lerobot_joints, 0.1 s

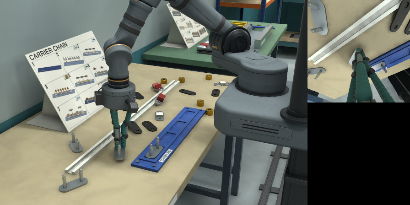R joints 36 -81 43 108 -9 32 28, 451 169 877, 2 1 -100, 16 -99 0, 9. Torso joints 799. Base. Camera -92 1107 1471, 38 -84 -39, -91 -41 0
{"j1.pos": 36.0, "j2.pos": -81.1, "j3.pos": 43.4, "j4.pos": 107.9, "j5.pos": -9.1, "j6.pos": 32.1, "j7.pos": 28.3, "grip.pos": 7, "t1.pos": 799.1, "forward.pos": 0.0, "left.pos": 0.0, "turn_left.pos": 0.0}

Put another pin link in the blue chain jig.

{"j1.pos": 37.6, "j2.pos": -82.4, "j3.pos": 36.2, "j4.pos": 111.9, "j5.pos": -10.2, "j6.pos": 35.9, "j7.pos": 31.6, "grip.pos": 0, "t1.pos": 799.2, "forward.pos": 0.0, "left.pos": 0.0, "turn_left.pos": 0.0}
